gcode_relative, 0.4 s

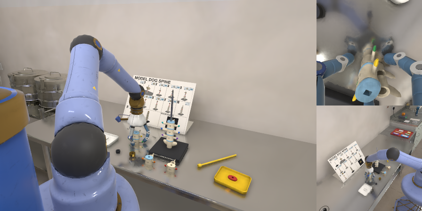R 567 -14 19, 0 0 -100, 95 -32 0, 57, tips 0 -37 147, 31 18 147, -32 18 147. Base. Camera -270 -190 525, 93 8 -35, 10 -99 4

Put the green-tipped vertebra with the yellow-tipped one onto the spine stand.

G91 G1 X0.5 Y1.4 Z-0.4 A0.0 B0.0 C3.5 S57.4
